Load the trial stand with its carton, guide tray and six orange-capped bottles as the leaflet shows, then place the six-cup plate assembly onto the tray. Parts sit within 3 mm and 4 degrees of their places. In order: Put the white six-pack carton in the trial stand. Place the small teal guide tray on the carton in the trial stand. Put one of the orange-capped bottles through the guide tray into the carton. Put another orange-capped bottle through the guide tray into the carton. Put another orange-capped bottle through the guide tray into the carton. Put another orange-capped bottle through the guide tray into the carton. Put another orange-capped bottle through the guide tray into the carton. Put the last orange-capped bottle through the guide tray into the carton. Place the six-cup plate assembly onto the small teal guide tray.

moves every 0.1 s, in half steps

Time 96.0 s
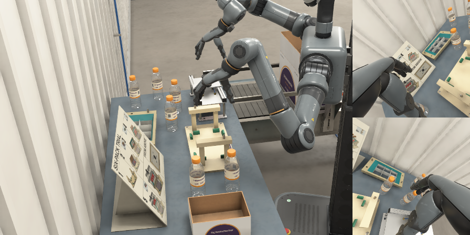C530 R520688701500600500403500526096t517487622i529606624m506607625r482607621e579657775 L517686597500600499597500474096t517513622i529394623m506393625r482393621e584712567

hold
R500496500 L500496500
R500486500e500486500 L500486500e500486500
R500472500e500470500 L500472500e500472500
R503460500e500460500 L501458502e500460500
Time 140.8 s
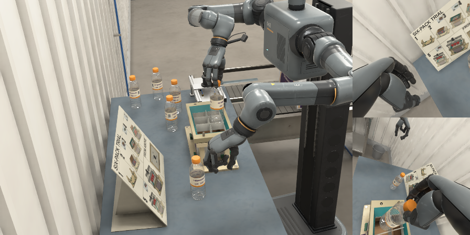C530 R521690638500600496449497414021t517529623i525567625m506566624r486543557e508655745 L517697513500600500600500508026t517474624i525432625m506432624r487460566e623657548

R505544504e506532508
R503550500499500498500e506526508
R503558500
R501566502500500500500
R501576502
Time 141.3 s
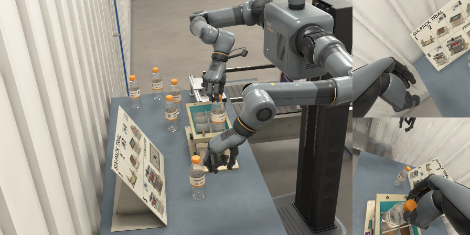C530 R522706638501600496449497414021t517529623i525567625m506566624r486543557e510664747 L517697513500600500600500508026t517474624i525432625m506432624r487460566e623656548

R500582500
R500576500
R503566500
R503550500
R501534502
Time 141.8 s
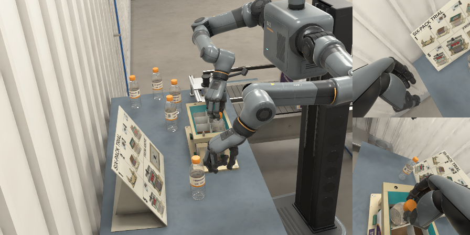C530 R522725638501600496449497414021t517529623i525567625m506566624r486543557e513672748 L517697513500600500600500508026t517474624i525432625m506432624r487460566e623656548

R501516502
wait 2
R503502500t503521493i499488496m500490496
Rt501507498i500496499m500496499
Rt500499500i500501500m500501500
Rt500499500i500501500m500501500
Rt500498500i500501500m500501500
Rt500498500i500502500m500502500
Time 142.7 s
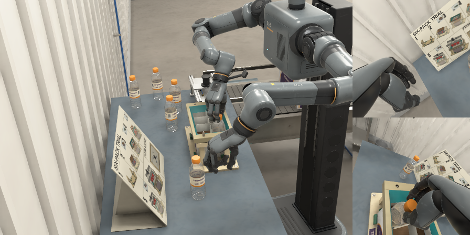C530 R522726638501600496449497414026t517527623i526569625m506569625r486543557e513673748 L517697513500600500600500508026t517474624i525432625m506432624r487460566e623656548

Rt500493500i500505500m500505500r500499501
Rt500489501i501510500m500512500r500499505
Rt500490501i501508500m500513500r500499505
Rm500506500r500499505
R498500501m500499500r500499505
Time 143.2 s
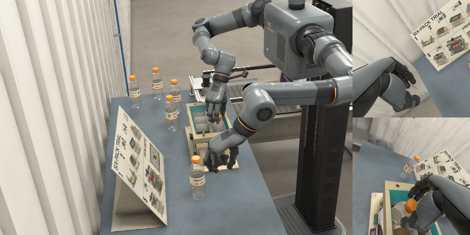C530 R522726638501600496449497414049t517515624i526579625m506582625r487541563e513673748 L517697513500600500600500508026t517474624i525432625m506432624r487460566e623656548

Rr500499504
Rr500499503
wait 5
R500500500
hold
hold
R495472504
R487450513e498478514
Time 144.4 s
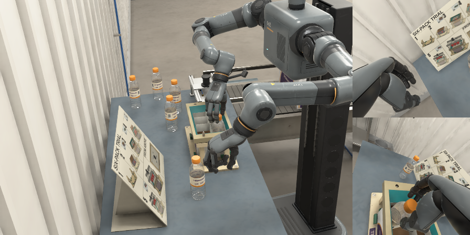C530 R521724638501600496449497414048t517515624i526579625m506579625r487540567e513672749 L517697513500600500600500508026t517474624i525432625m506432624r487460566e623656548

R466462538500508500500e508474540
R443484564502518499500e519476564
R431494578502522499500
R428500583500522500500
R426500585500522500500
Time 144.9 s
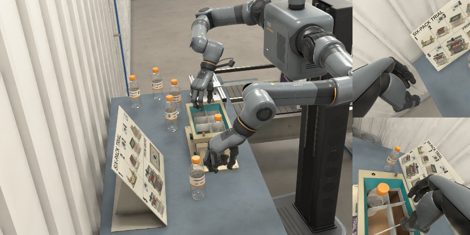C530 R507719655501600496437497422048t517515624i526579625m506579625r487540567e519665765 L517697513500600500600500508026t517474624i525432625m506432624r487460566e623656548

R428500583502522499500
R428500581503522500500
R427500582503522500500
R427500582502522499500
R428500583500522500500
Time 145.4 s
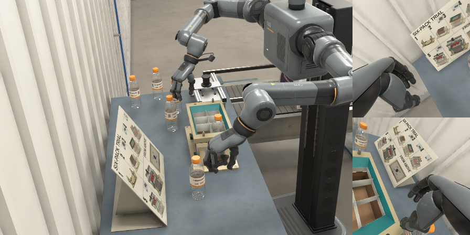C530 R487718678501600497422499437048t517515624i526579625m506579625r487540567e529656779 L517697513500600500600500508026t517474624i525432625m506432624r487460566e623656548

R428500583501522502500
R428500583503522500500
R427500582502522499500
R427500582500522500500
R427500582501522502500
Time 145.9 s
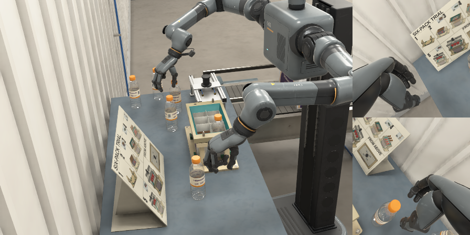C530 R467718701500600498411499455048t517515624i526579625m506579625r487540567e536651785 L517697513500600500600500508026t517474624i525432625m506432624r487460566e623656548

R428500583501522502500
R428500583500522500500
R429500582502522499500
R428500581503520500500
R427500582501522502500
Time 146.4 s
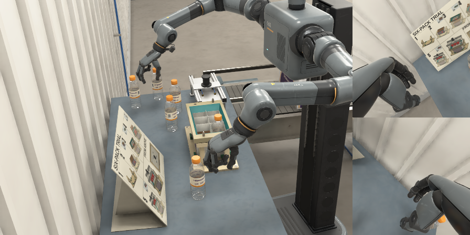C530 R447718723501600499403500474048t517515624i526579625m506579625r487540567e536651785 L517697513500600500600500508026t517474624i525432625m506432624r487460566e623656548

R429500582501522502500
R429500582501522502500
R429500582503522500500
R433500577503520500500
R444500561501516502500
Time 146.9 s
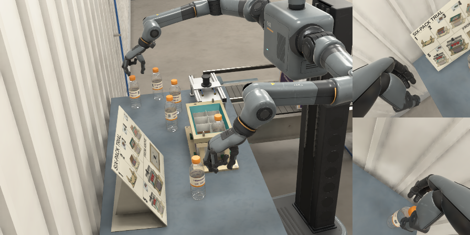C530 R427718746501600500400501494048t517515624i526579625m506579625r487540567e531655781 L517697513500600500600500508026t517474624i525432625m506432624r487460566e623656548

R460500543501512502500
R481498522
R495498506501502502500
hold
hold
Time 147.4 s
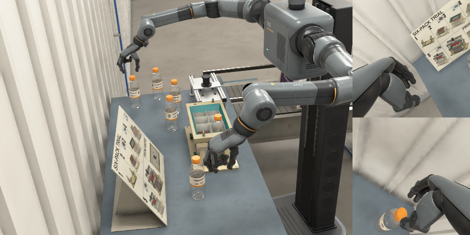C530 R422718752500600500400500500048t517515624i526579625m506579625r487540567e529657779 L517697513500600500600500508026t517474624i525432625m506432624r487460566e623656548

hold
hold
R506516501
R511534504
R508540504499500498500
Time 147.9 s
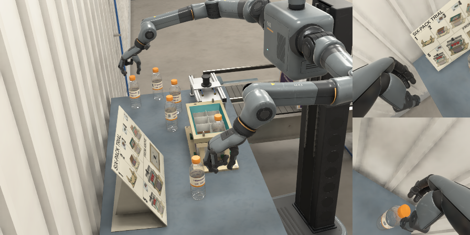C530 R423723752500600500400500500048t517515624i526579625m506579625r487540567e529658779 L517697513500600500600500508026t517474624i525432625m506432624r487460566e623656548

R503538500
R500530500
R500522500
hold
hold
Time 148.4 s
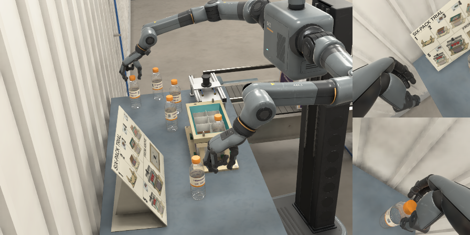C530 R423729752501600500400501500048t517515624i526579625m506579625r487540567e529661778 L517697513500600500600500508026t517474624i525432625m506432624r487460566e623656548

hold
R500500500t500506500i499494500m500494500
Rt500511500i499489500m500489500
Rt500512500i499488500m500488500
Rt500511500i499487500m500488500
Rt500510500i499494500m500494500
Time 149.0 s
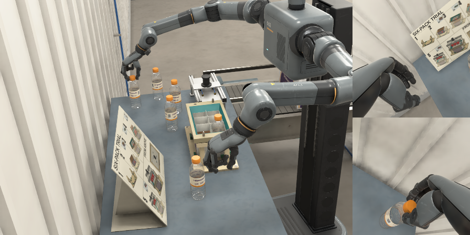C530 R423729752501600500400501500025t517526624i525567625m506566625r487540567e529661778 L517697513500600500600500508026t517474624i525432625m506432624r487460566e623656548

Rt500505499i500497499m500498499
Rt502517494i499492497m500494496r500500498
Rt503526490i499486495m500488494r500500497
Rt503527489i499485495m500487494r500500497
Rt503528489r500500497
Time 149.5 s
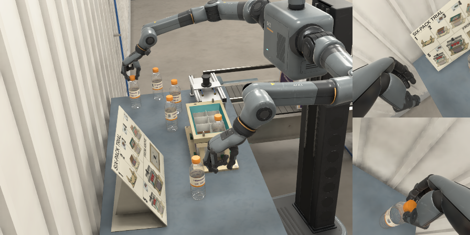C530 R423729752501600500400501500021t516528623i525566625m506565624r487540564e529661778 L517697513500600500600500508026t517474624i525432625m506432624r487460566e623656548

Ri499485494r500500497
Ri499485495m500487495r500500497
Rr500500497
hold
Rt504528489r500501497
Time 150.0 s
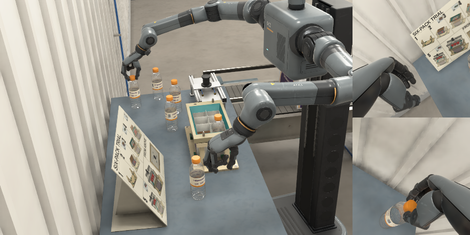C530 R423729752501600500400501500021t516528623i525566625m506566624r487540559e529661778 L517697513500600500600500508026t517474624i525432625m506432624r487460566e623656548

hold
R502496499
Ri499484495r500501499
hold
hold
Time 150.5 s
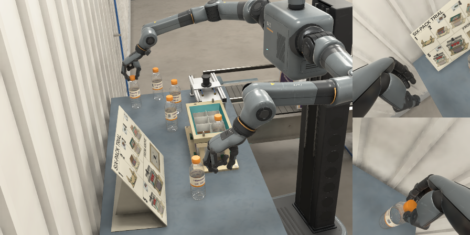C530 R423729752501600500400501500021t516528623i525566625m506566624r487542557e529661778 L517697513500600500600500508026t517474624i525432625m506432624r487460566e623656548

R500472497
R501446492
R504436462
R509442430
R512454407
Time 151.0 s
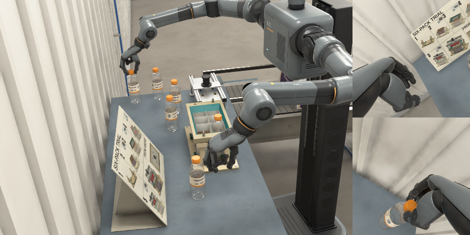C530 R424717742501600500400501500021t516529623i525566625m506566624r487542557e528656778 L517697513500600500600500508026t517474624i525432625m506432624r487460566e623656548

R512466400501500502500
R516472399
R520470401498500501500
R526470402t505527490m500486494r500501500
R532468404
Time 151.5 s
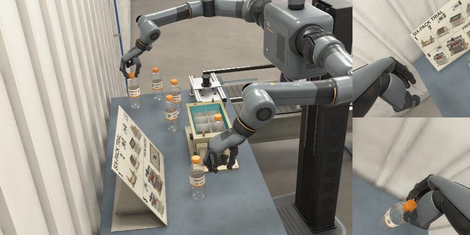C530 R429710715500600500400500500021t517529623i525566625m506566624r486543557e523653773 L517697513500600500600500508026t517474624i525432625m506432624r487460566e623656548

R539468407
R543468409
R550468414
R557466420500500500500
R567466426
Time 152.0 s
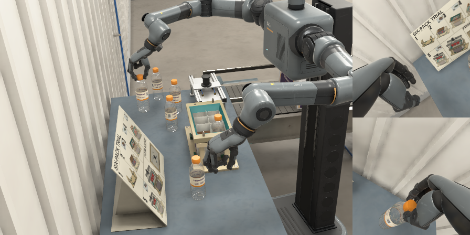C530 R443701691499600500400499500021t517529623i525566625m506565624r486543557e518651766 L517697513501600500600499508026t517474624i525432625m506432624r487460566e623656548

R573466431
R578468437500500500500
R582468442
R586468451500500500500
R591468458
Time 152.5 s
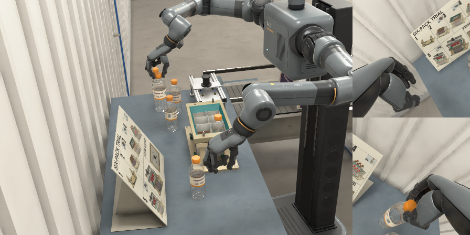C530 R465693675498600499400498501021t517528623i525566625m506565624r486543557e515648762 L517697513501600500600499508026t517474624i525432625m506432624r487460566e623656548

R596470464
R597470468
R596472474500500500500
R598472480
R599474482
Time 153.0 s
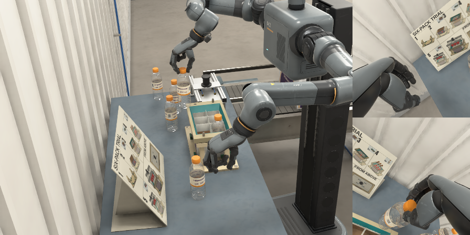C530 R492686668497600499400497501021t517529623i525566625m506565624r486543557e513644758 L517697513500600500600500508026t517474624i525432625m506432624r487460566e623656548

R595480482
R567502489
R536522495
R513518497
hold
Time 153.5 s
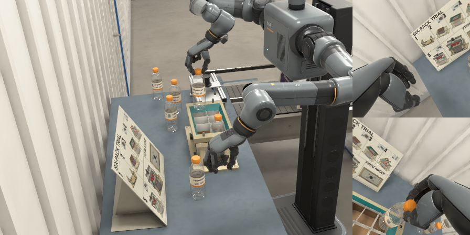C530 R504688665498600499400498501021t517528623i525566625m506565624r486543557e511644753 L517697513500600500600500508026t517474624i525432625m506432624r487460566e623656548

R500498500
hold
hold
hold
hold
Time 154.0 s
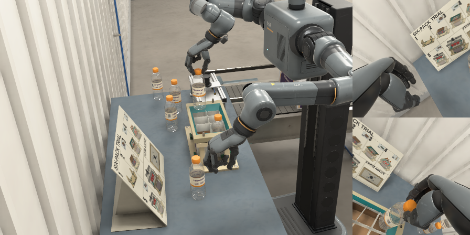C530 R504688665498600500400498501021t517528623i525566625m506565624r486543557e511644752 L517697513500600500600500508026t517474624i525432625m506432624r487460566e623656548

R501500502
hold
hold
hold
R500510500
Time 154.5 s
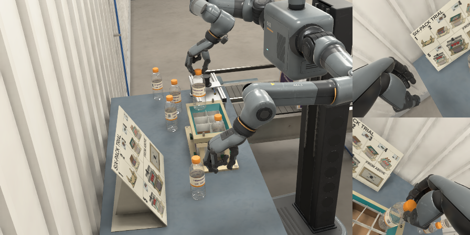C530 R504688665498600499400498501021t517529623i525566625m506565624r486543557e511644753 L517697513500600500600500508026t517474624i525432625m506432624r487460566e623656548

R497526500
R498540501
R501548502
R500556500
R500566500t503527490i499483494
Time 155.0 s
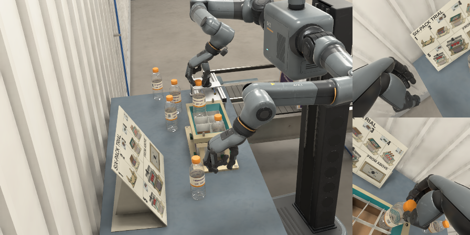C530 R504702665498600500400498501021t517528623i525566625m506565624r486543557e511650753 L517697513500600500600500508026t517474624i525432625m506432624r487460566e623656548

R500576500
R501582502
R501576502
R500564500500500503500
R500550500
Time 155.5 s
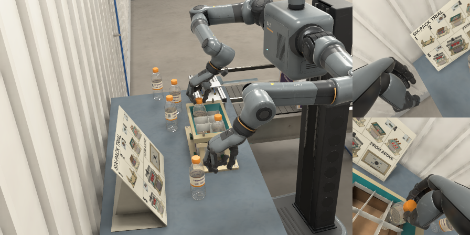C530 R504722665498600500400498501021t517528623i525566625m506565624r486543557e511659752 L517697513500600500600500508026t517474624i525432625m506432624r487460566e623656548

R503536500
R501516502
R501502502
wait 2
R500502500t502520493i499487496m500490496
Rt501507498i500496499m500496499
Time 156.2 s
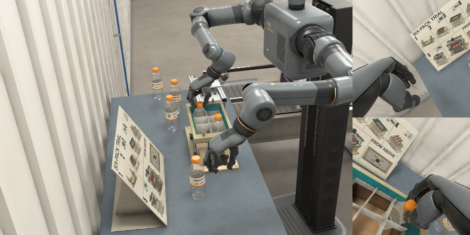C530 R504726665497600499400497501021t516528623i525566625m506565624r486543557e511661751 L517697513500600500600500508026t517474624i525432625m506432624r487460566e623656548

Rt500499500i500501500m500501500
Rt500499500i500501500
Rt500499500i500502500m500502500
Rt500498500i500502500m500502500
Rt500494500i500505500m500506500r500499502
Rt500489500i501510500m500512500r500499505
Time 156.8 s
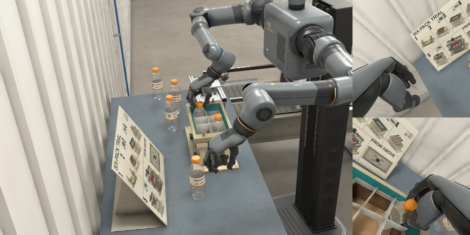C530 R504726665497600500400497501030t517524623i526571625m506570624r486543557e511661751 L517697513500600500600500508026t517474624i525432625m506432624r487460566e623656548

Ri501509500m500510500r500498506
Ri500505500m500505500r500498506
Rm500501500r500499505
hold
Rr500500502
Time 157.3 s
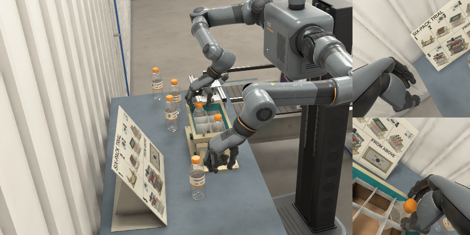C530 R504726665497600499400497501048t516515623i526579625m506579625r487540566e511661751 L517697513500600500600500508026t517474624i525432625m506432624r487460566e623656548

hold
hold
R495472504
R487450510500498500500
R460460533500490497500
R433482557500482497500
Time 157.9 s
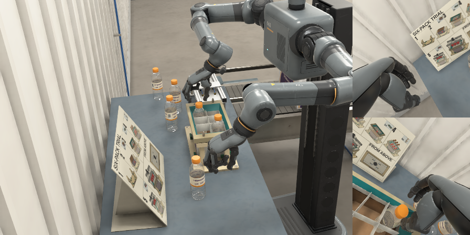C530 R500719668498600500400498497048t516515623i526579625m506579625r487540567e513656757 L517697513500600500600500508026t517474624i525432625m506432624r487460566e623656548

R417496569500480497500
R414500571500480497500
R414500569499482498500
R419500565499482498500
R435498553500486500500
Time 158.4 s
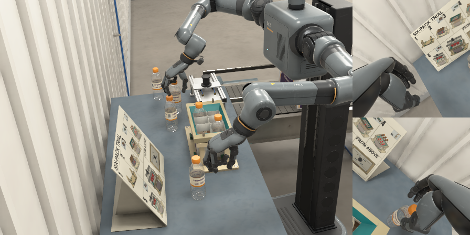C530 R477719687500600500402500479048t516515623i526579625m506579625r487540567e525647776 L517697513500600500600500508026t517474624i525432625m506432624r487460566e623656548

R454500538500490500500
R476500521500494500500
hold
hold
hold
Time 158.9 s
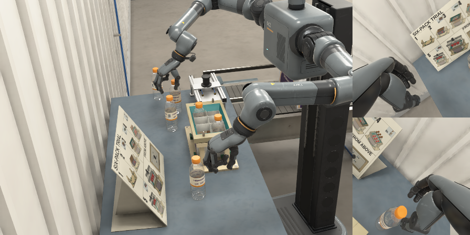C530 R471718692500600500403500474048t516515623i526579625m506579625r487540567e528646778 L517697513500600500600500508026t517474624i525432625m506432624r487460566e623656548

hold
R502520499
R503536500500500497500
R503540500
R500538500
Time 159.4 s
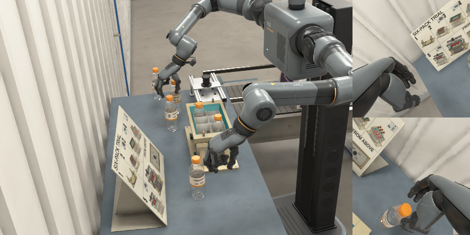C530 R471725692501600500404501474048t516515623i526579625m506579625r487540567e527649777 L517697513500600500600500508026t517474624i525432625m506432624r487460566e623656548

R500530500
R501520502
R503512500
hold
hold
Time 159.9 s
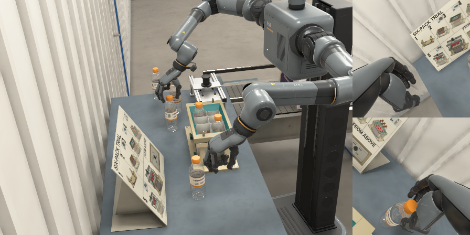C530 R471730692501600500403501474048t516515623i526579625m506579625r487540567e526651777 L517697513500600500600500508026t517474624i525432625m506432624r487460566e623656548

hold
Rt500506501i499494500m500494500
Rt500511501i499488500m500489500
Rt500512500i499487500m500488500
Rt500512500i499487500m500488500
Rt500510500i500499500m500495500
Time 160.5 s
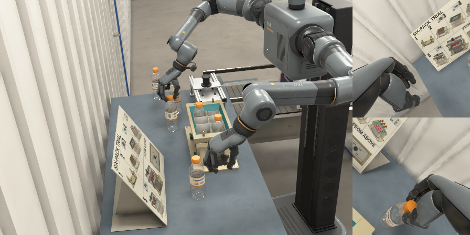C530 R471729692501600500403501474024t516525624i525566626m506566625r487540567e526651777 L517697513500600500600500508026t517474624i525432625m506432624r487460566e623656548

Rt501504499i500496499m500498499
Rt502516494i499490496m500493496r500500498
Rt503525490i499484495m500487494r500500497
Rt503528489i499484495m500486494r500500497
R500498500t504528490i499484495r500500497
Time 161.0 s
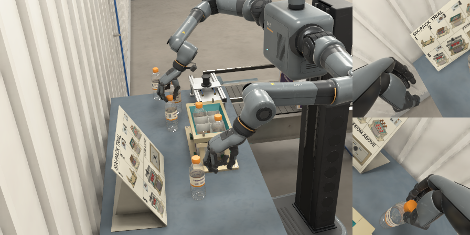C530 R471730692501600500403501474021t516528623i525566625m506566624r487540563e526651777 L517697513500600500600500508026t517474624i525432625m506432624r487460566e623656548

Rr500500497
Rr500500497
Rr500500497
hold
Rt504528489r500501497
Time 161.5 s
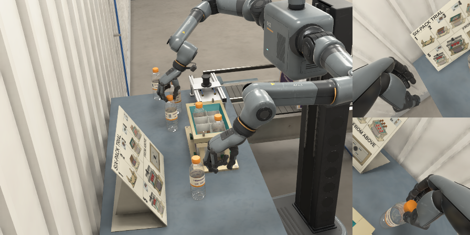C530 R471730692501600500403501474021t516528623i525565625m506566624r487540559e526651777 L517697513500600500600500508026t517474624i525432625m506432624r487460566e623656548

R500496500
hold
Rr500501499
hold
hold
R500470500500498500500
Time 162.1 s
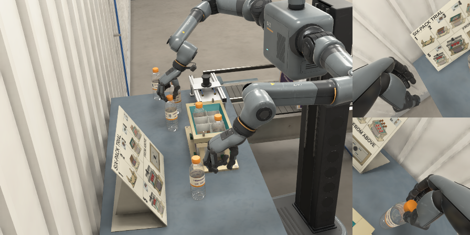C530 R471729692502600500404502474021t516528623i525566625m506566624r487542557e526651777 L517697513500600500600500508026t517474624i525432625m506432624r487460566e623656548

R500442493500496500500
R501426469500490503500
R503422442498486501500
R503426422500484500500
R504434414500484500500
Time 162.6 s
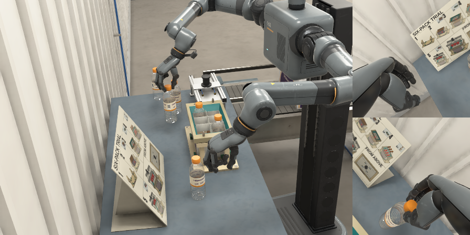C530 R472710679501600500407501463021t516528623i525566625m506566624r487542557e523646773 L517697513500600500600500508026t517474624i525432625m506432624r487460566e623656548

R511434416500482500500
R522430420498480501500
R536428429498480501500
R548428438498482501500
R561430448498482501500
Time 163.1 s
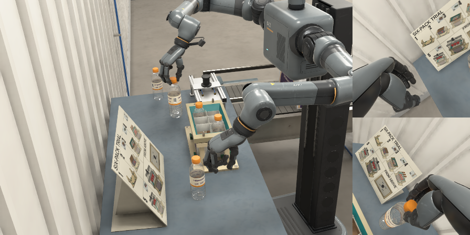C530 R480691658500600499415499447021t516528623i525566625m506566624r487542557e515643761 L517697513500600500600500508026t517474624i525432625m506432624r487460566e623656548

R571430458498482501500
R578434470498482501500
R584444478500480500500
R582480485500480500500
R574518488498482501500
